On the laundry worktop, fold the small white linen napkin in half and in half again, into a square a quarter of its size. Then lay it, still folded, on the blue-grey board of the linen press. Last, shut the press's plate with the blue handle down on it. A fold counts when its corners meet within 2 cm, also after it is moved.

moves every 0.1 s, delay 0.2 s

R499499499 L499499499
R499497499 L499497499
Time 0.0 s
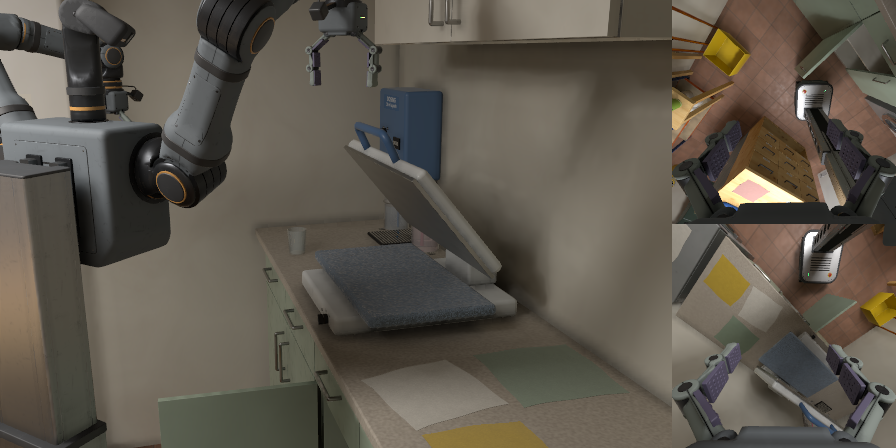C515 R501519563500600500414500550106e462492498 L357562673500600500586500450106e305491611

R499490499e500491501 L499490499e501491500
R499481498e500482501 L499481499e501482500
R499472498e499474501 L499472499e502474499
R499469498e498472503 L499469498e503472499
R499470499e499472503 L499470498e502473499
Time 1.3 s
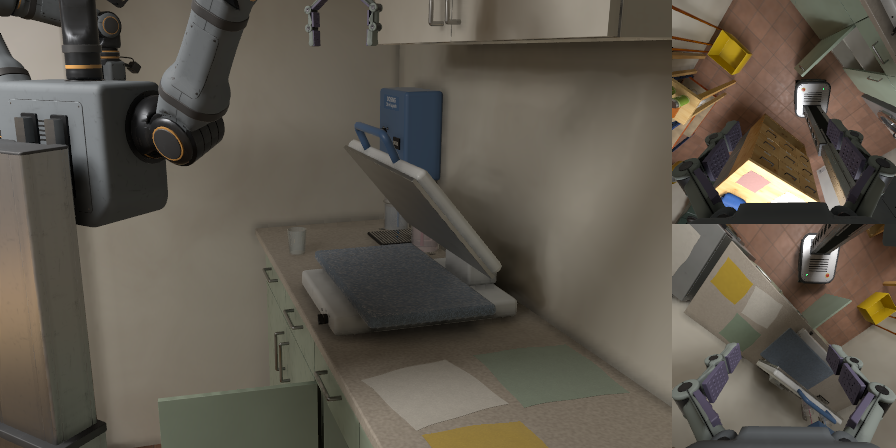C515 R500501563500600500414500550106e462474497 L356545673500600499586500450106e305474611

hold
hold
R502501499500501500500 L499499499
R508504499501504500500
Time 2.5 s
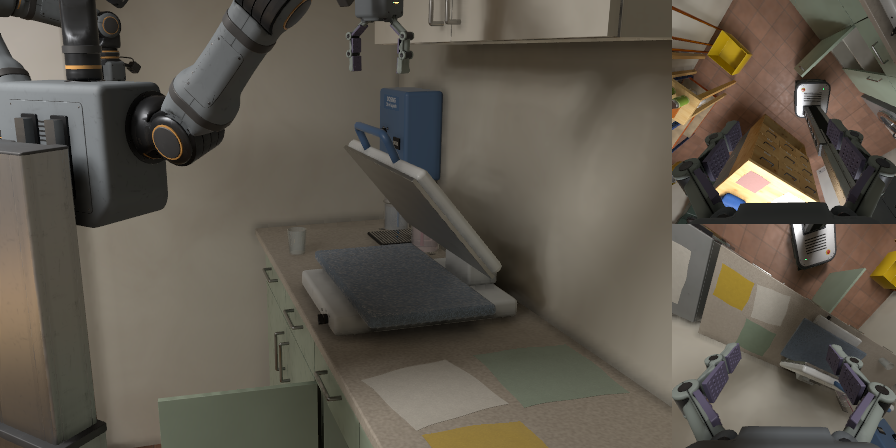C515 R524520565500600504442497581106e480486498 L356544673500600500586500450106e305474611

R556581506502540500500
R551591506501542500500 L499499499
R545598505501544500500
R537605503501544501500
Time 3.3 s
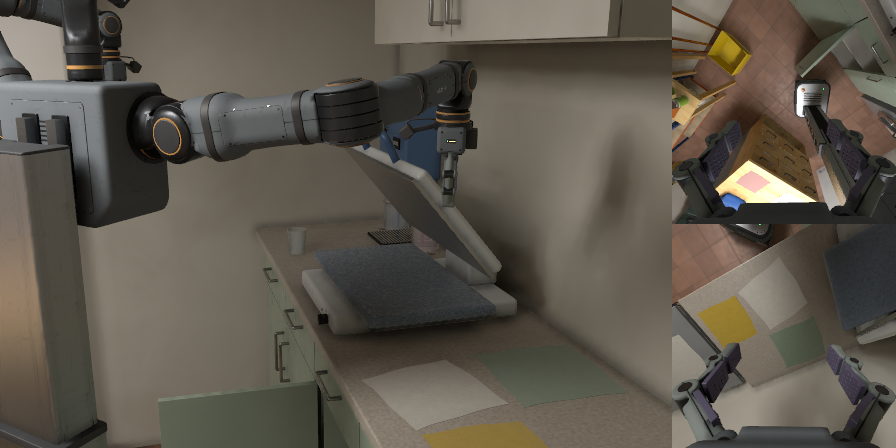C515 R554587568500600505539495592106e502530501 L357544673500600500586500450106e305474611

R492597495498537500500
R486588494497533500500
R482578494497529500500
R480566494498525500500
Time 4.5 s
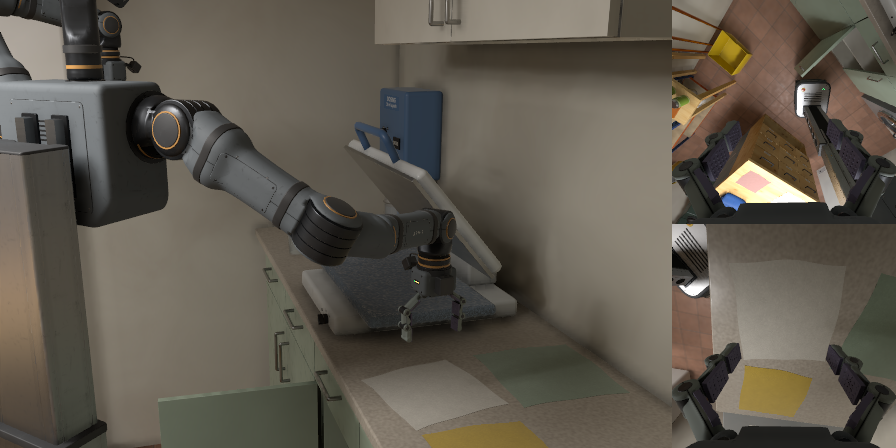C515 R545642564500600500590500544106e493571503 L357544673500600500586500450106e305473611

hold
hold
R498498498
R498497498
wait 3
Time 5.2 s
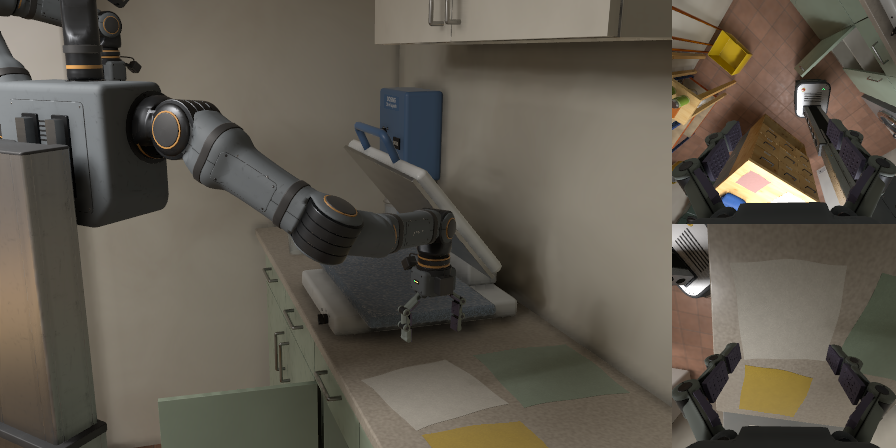C515 R544642564500600500590500544106e493570502 L357544673500600500586500450106e305473611

R499510501500500500468
R499522502
R499536503
R499543504
R499546504500500499500
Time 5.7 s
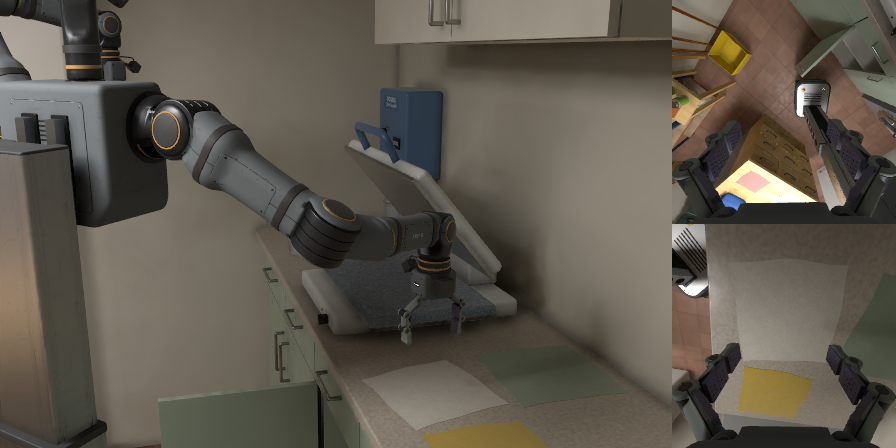C515 R545647564499600500590500544103e491576505 L357544673500600500586500450106e305473611

R499544504
R499536503
R498528502
R499522500
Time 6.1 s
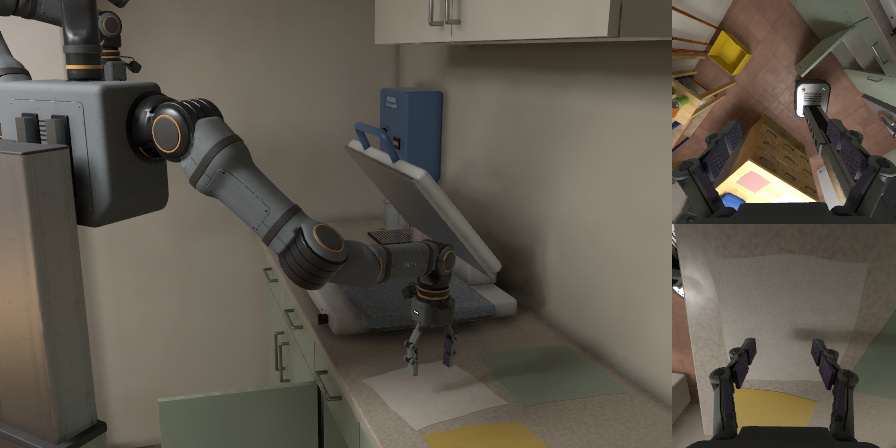C515 R545662566499600500590501544074e486586514 L357544673500600500586500450106e305473611

R499518499
R499511499
hold
hold
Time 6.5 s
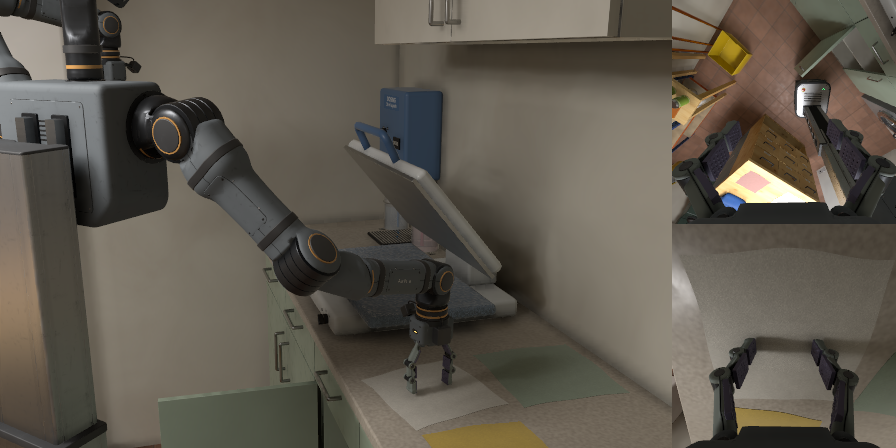C515 R545671566500600500590500544074e484589518 L357544673500600500586500450106e305473611

hold
hold
R498502502500496500500
R497502505500491500500
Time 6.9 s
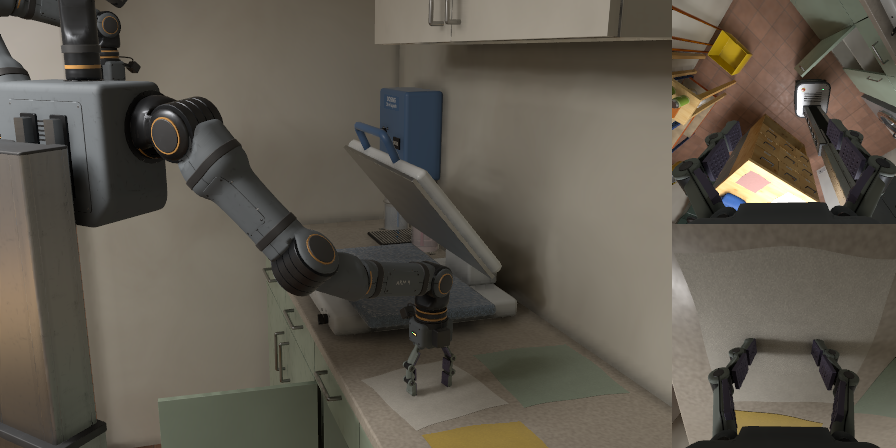C515 R544671566500600500590500544075e484589518 L356544673500600500586500450106e305473611

R495502509500485500500
R494502512500481500500
R493502513501478500500
R493502514501477500500
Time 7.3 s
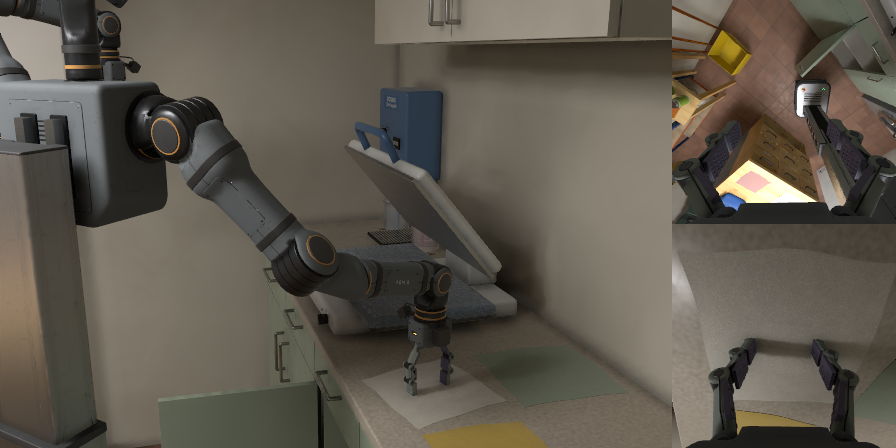C515 R544671568500600499584500554075e483590520 L356544673500600500586500450106e305473611

R493502513501477500500
R493502514500478500500
R494502513500478500500
R493502513501478500500
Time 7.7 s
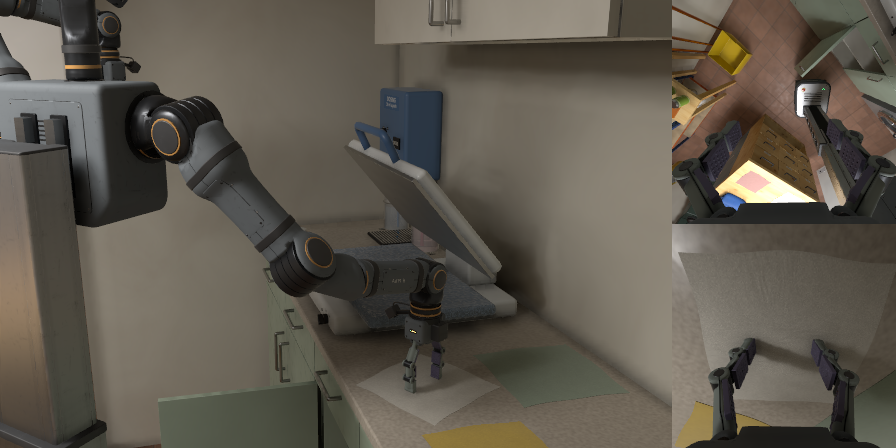C515 R541671573500600500564500577075e482591523 L356544673500600500586500450106e305473611

R493502513501477500500
R493502513501477500500
R493502514500477500500
R493502514500477500500
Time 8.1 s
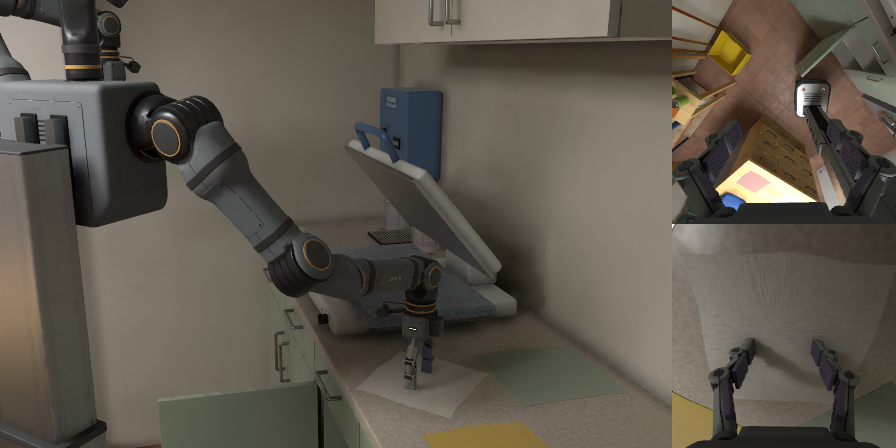C515 R540671578500600500541500591075e481593526 L356544673500600500586500450106e305473611

R493502513501477500500
R493502513501478500500
R493502513501478500500
R493502513501478500500
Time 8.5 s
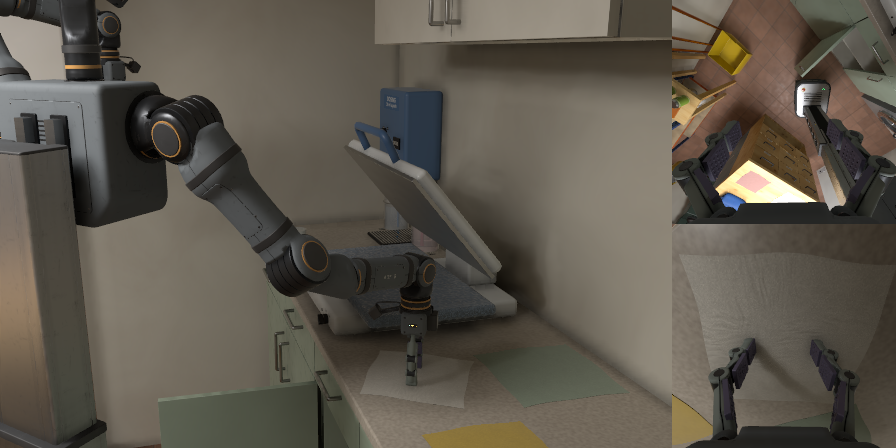C515 R538671583500600500514500599075e480594529 L356544673500600500586500450106e305473611

R493502513501477500500
R494502513501478500500
R495502511501481500500
R496502508500486501500
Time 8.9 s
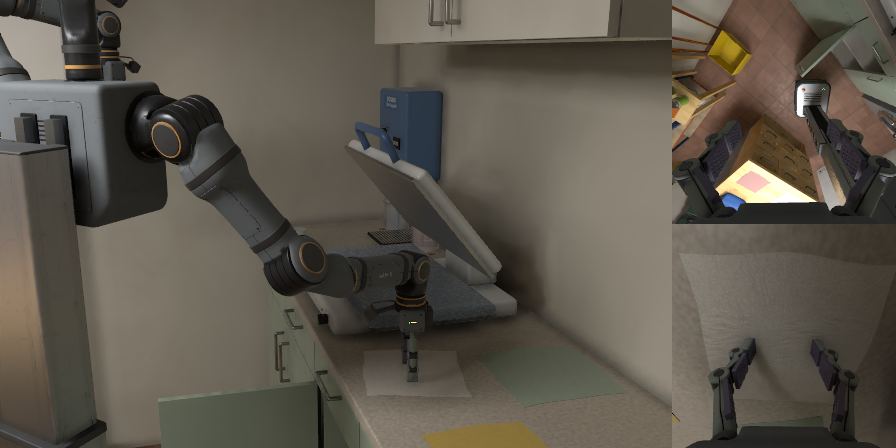C515 R536671588501600500488500599075e479595533 L356544673500600500586500450106e305473611

R497502504500491501500
R498502502
R498502500501499500500
hold
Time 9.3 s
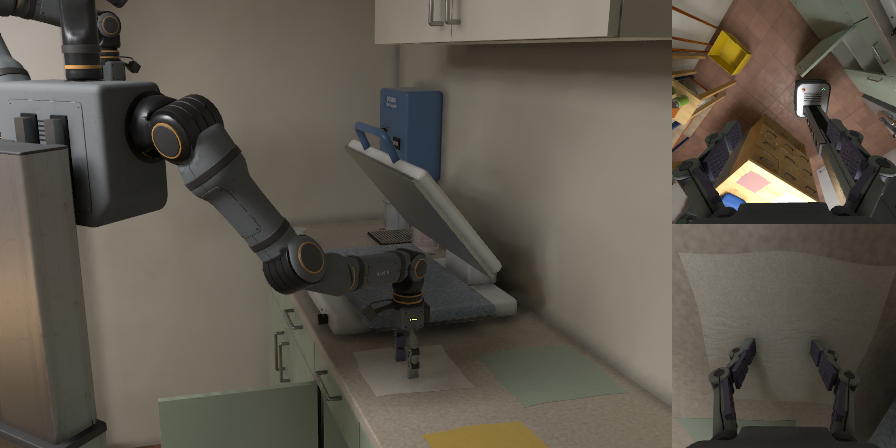C515 R535671590500600499475501597074e478595535 L356544673500600500586500450106e305473611

hold
R499499499501500500490
R499497499501500501490
R499496499501500501490
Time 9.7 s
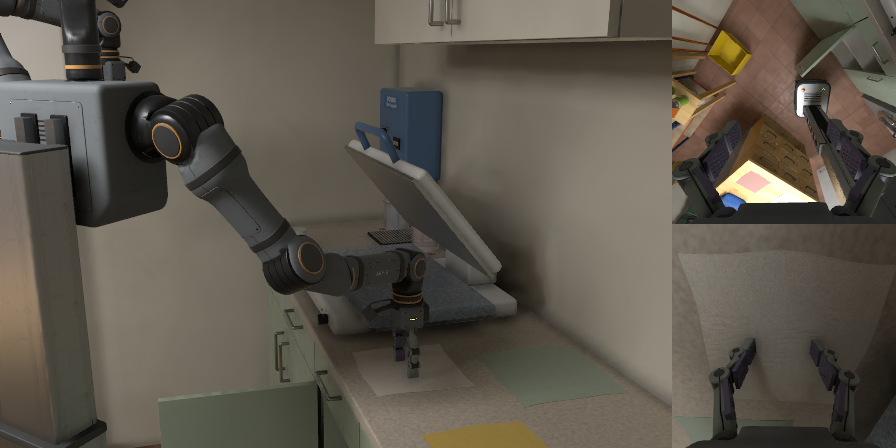C515 R535671590501600500475501597074e478595535 L356544673500600500586500450106e305473611

R499497499500500500490
R499498499500500500490
R499499499500500500474
hold
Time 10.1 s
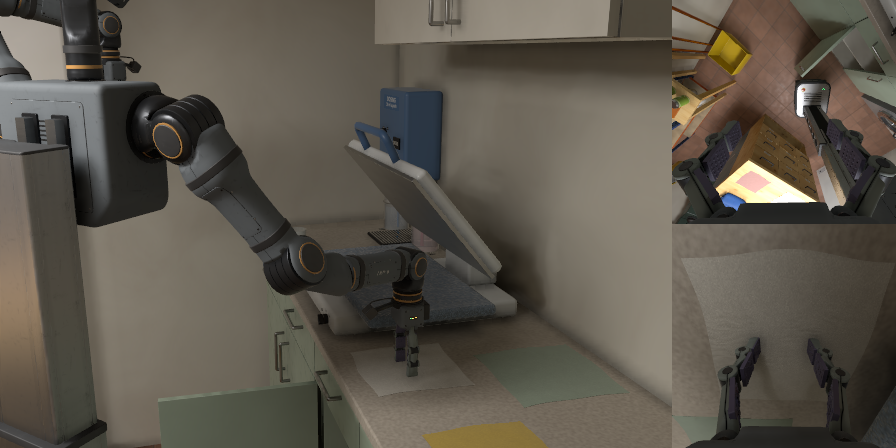C515 R535670590500600500475500597062e478595534 L357544673500600500586500450106e305473611

hold
R500502499500500500497
hold
hold
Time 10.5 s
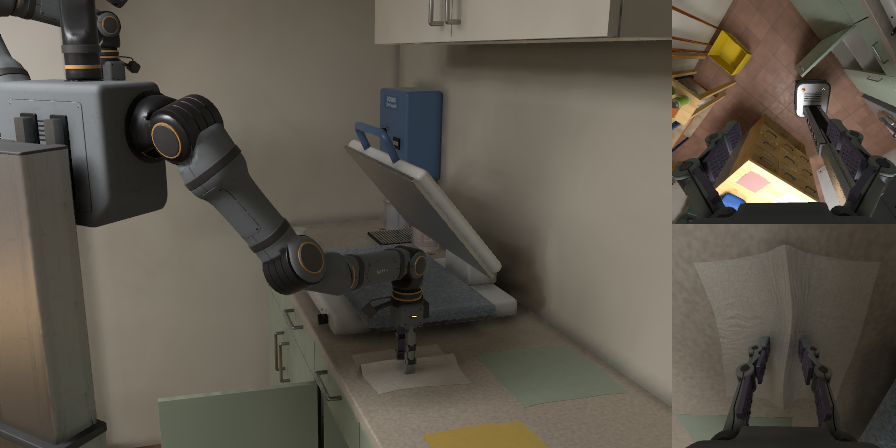C515 R535669590500600500475500597037e478595534 L356544673500600500586500450106e305473611

R499500498500500500490
R500498498500500500490
R500498498500500500490
R500498499500500500490
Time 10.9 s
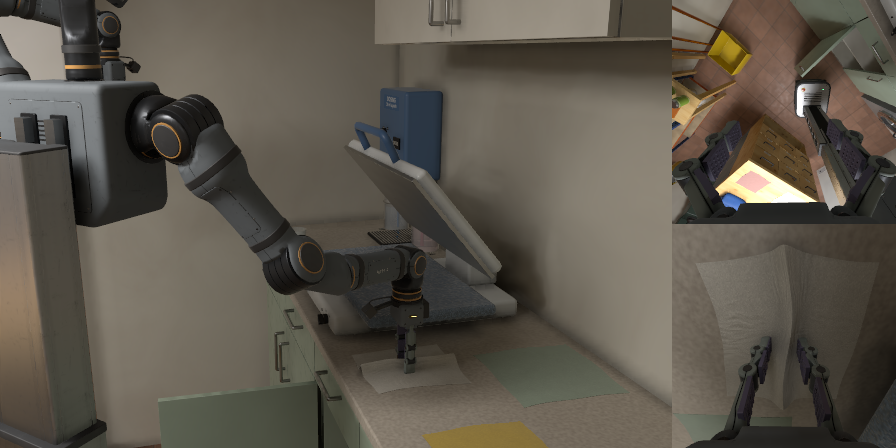C515 R534669590500600500475500597026e478595534 L356544673500600500586500450106e305473611

R499498499500500500490
R499498499500500500490
R499498499500500500485
R499499499
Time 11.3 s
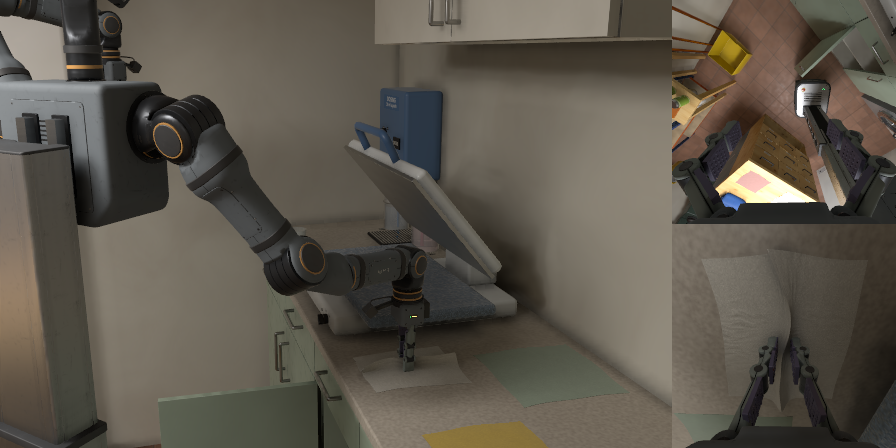C515 R535669590500600500475500597010e478595533 L357544673500600500586500450106e305473611

hold
hold
hold
hold
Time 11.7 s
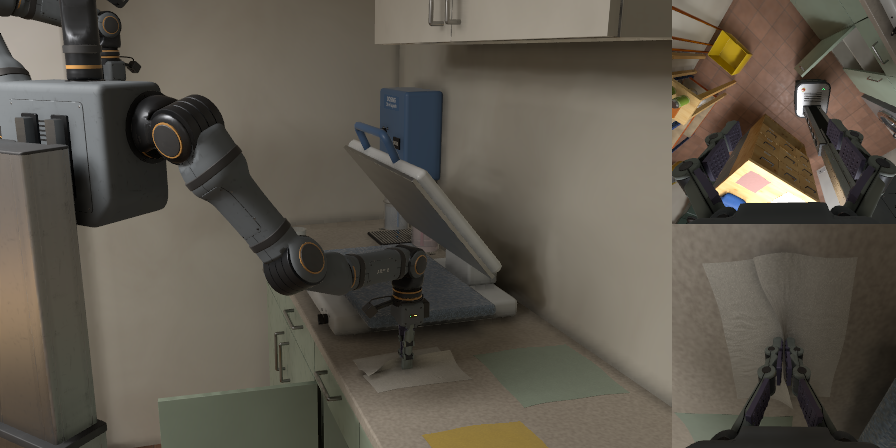C515 R535669590500600500475500597002e478595533 L357544673500600500586500450106e305474611

hold
R500500499
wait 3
R500479499507500502500
R499457500512500503500
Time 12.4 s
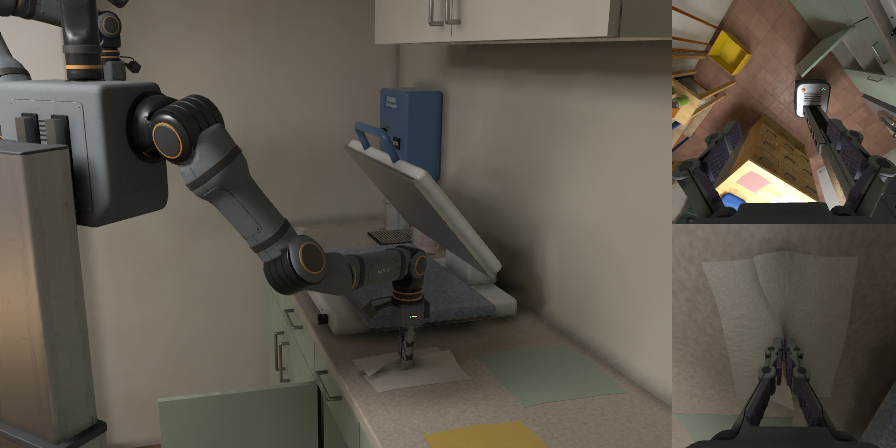C515 R535669590500600500475500597002e478595534 L357544673500600500586500450106e305474611

R498432506511500503500
R496427507
R503455483505500502500
R512494450506500503500
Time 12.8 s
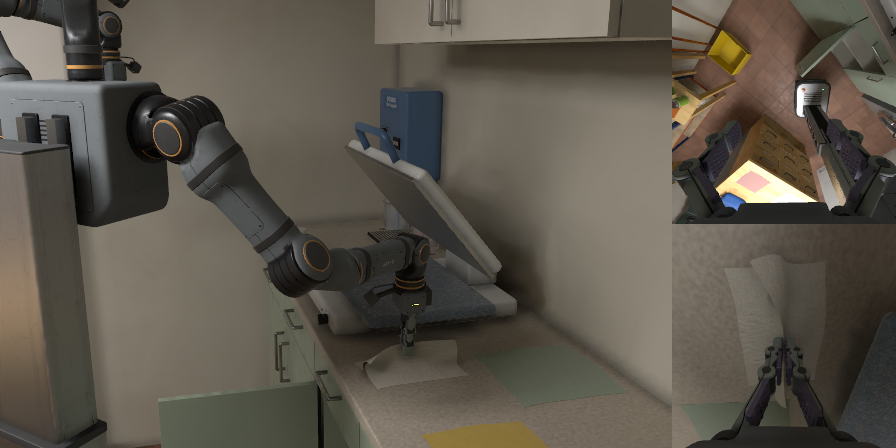C515 R535651592498599511475489596002e484590523 L357544673500600500586500450106e305474611

R520523421506500503500
R524531410505500502500
R522535417509500503500
R518537431516500504500
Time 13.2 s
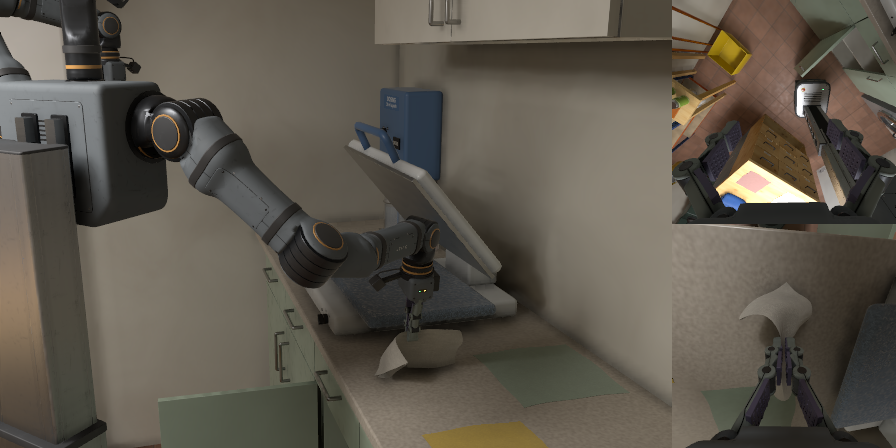C515 R540653571495598517475482595002e489576502 L357544673500600499586500450106e305474611

R514536447523500506500
R512531458527501506500
R507520474521501504500
hold
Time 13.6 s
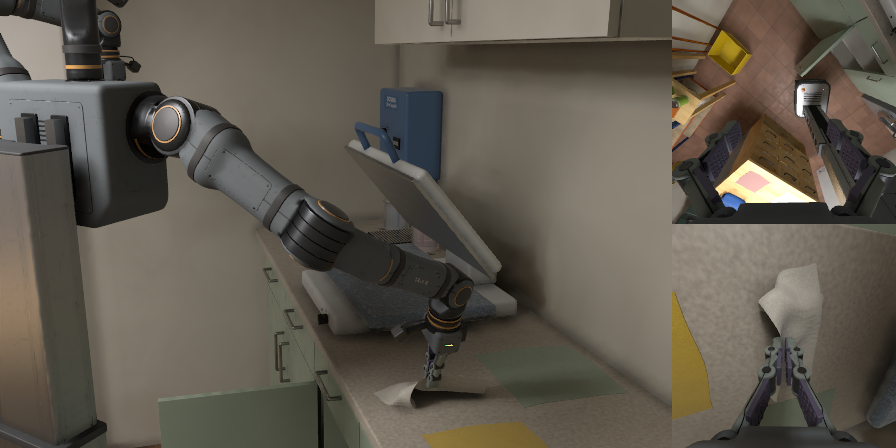C515 R545664551489593536477463590002e488573497 L357544672500600500586500450106e305473611

hold
hold
hold
hold
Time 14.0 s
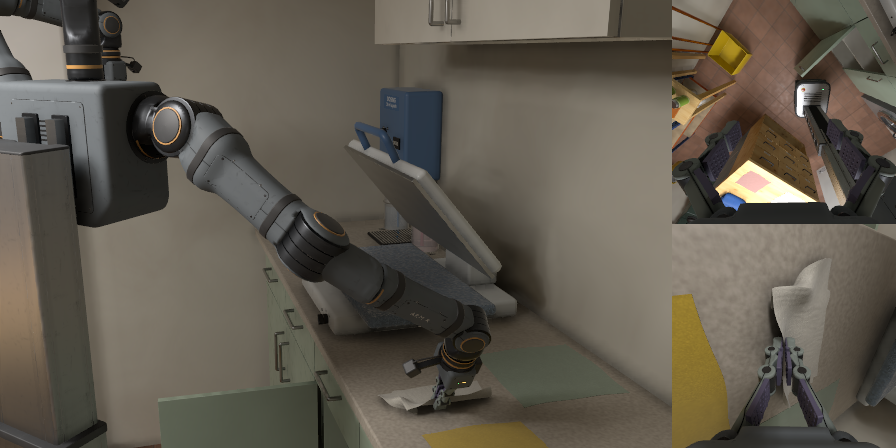C515 R547668546488587549478450584002e487576499 L357544673500600500586500450106e305473611

hold
hold
R498498500
R498498500
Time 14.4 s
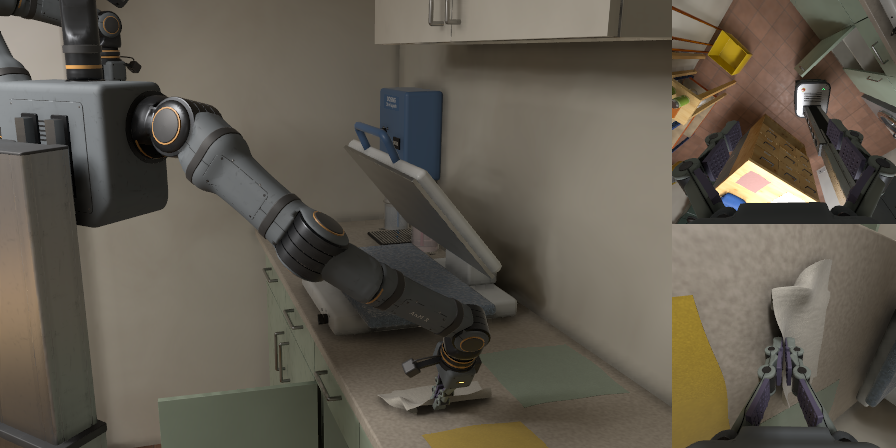C515 R547668546488587548478450584002e488575499 L357544673500600500586500450106e306473611

hold
hold
hold
hold
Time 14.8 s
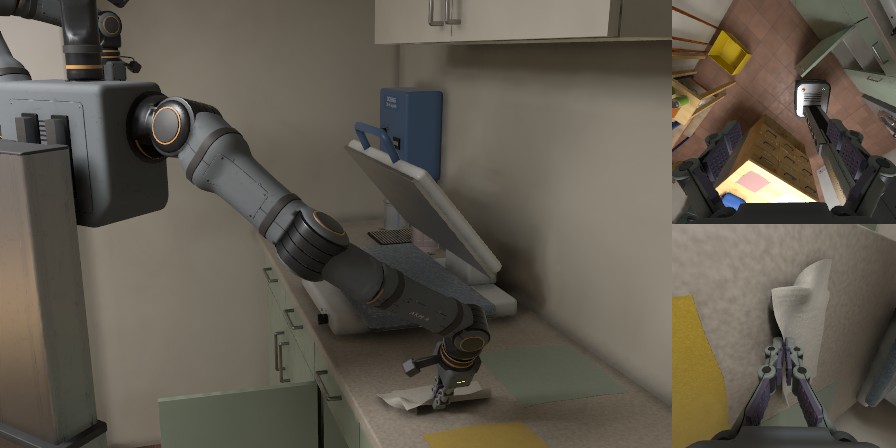C515 R546668546488587548478450584002e487575498 L357544673500600500586500450106e305473611

R500498497500500500516
R501497493
R503495487
R503492483
R502483485500498500500
R501476490499495499500
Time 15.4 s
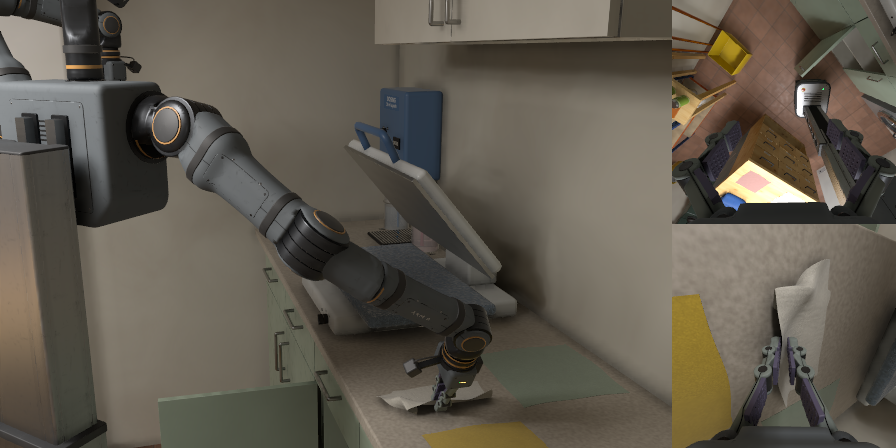C515 R548667543488587548478450584018e488574498 L357544673500600500586500450106e305473611

R499479496498489497500
R498487499497484495500
R497494501497480493500
R498495502496479493500
